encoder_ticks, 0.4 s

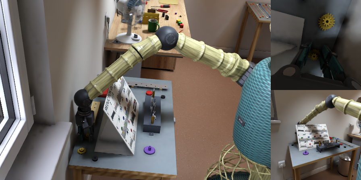R joints 118 6 19 65 -22 -59 -54, 938 -146 26, -4 1 -100, 95 -32 -5, 35. Torso joints 454. Camera 1021 1069 1123, -21 -81 -55, -98 21 7
3390,2116,2268,2793,1795,1379,1429,35,454

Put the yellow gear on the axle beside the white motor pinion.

3393,2114,2266,2799,1793,1386,1432,17,454
